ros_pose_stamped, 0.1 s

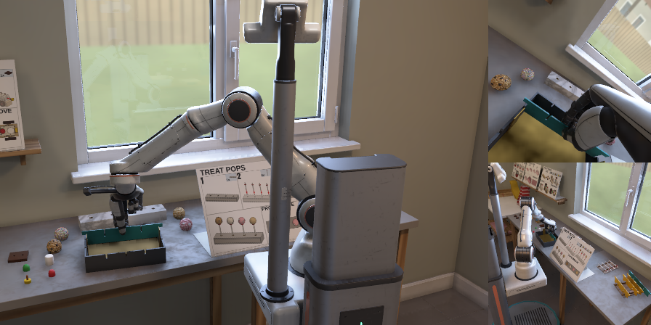R 455 539 82, 9 -2 -100, 100 1 9, 0, tips 20 57 176, 33 73 177, 8 74 176, -14 61 80, -31 60 72. Base. Camera -1197 548 832, 92 -24 -30, -25 -97 2
pose: {position: {x: 0.4555, y: 0.5389, z: 0.0821}, orientation: {x: 0.702, y: 0.711, z: 0.022, w: 0.040}}
gripper: {position: 0.0000}
thumb: {thumb_x: 0.0204, thumb_y: 0.0569, thumb_z: 0.1755}
index: {index_x: 0.0331, index_y: 0.0730, index_z: 0.1771}
middle: {middle_x: 0.0081, middle_y: 0.0735, middle_z: 0.1763}
ring: {ring_x: -0.0141, ring_y: 0.0612, ring_z: 0.0796}
little: {little_x: -0.0312, little_y: 0.0597, little_z: 0.0724}
base: {forward: 0.0000, left: 0.0000, turn_left: 0.000}

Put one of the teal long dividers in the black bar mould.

pose: {position: {x: 0.4548, y: 0.5390, z: 0.0770}, orientation: {x: 0.702, y: 0.711, z: 0.023, w: 0.039}}
thumb: {thumb_x: 0.0250, thumb_y: 0.0689, thumb_z: 0.1715}
index: {index_x: 0.0314, index_y: 0.0648, index_z: 0.1739}
middle: {middle_x: 0.0076, middle_y: 0.0667, middle_z: 0.1725}
ring: {ring_x: -0.0143, ring_y: 0.0615, ring_z: 0.0792}
little: {little_x: -0.0307, little_y: 0.0597, little_z: 0.0726}
